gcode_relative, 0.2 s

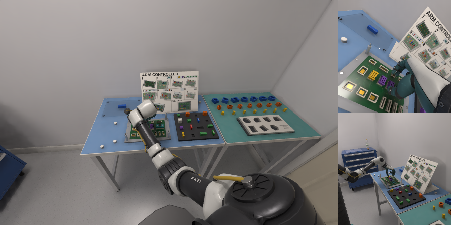R 622 -297 80, 1 -1 -100, 86 -50 2, 38, tips 15 21 124, 23 74 125, 6 73 125, -10 40 66, -21 39 60. Base. Head -36 40. Camera 88 -53 687, 58 -45 -68, -59 -81 3

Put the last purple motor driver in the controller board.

G91 G1 X-14.1 Y-25.9 Z0.4 A0.0 B0.0 C0.0 S37.2
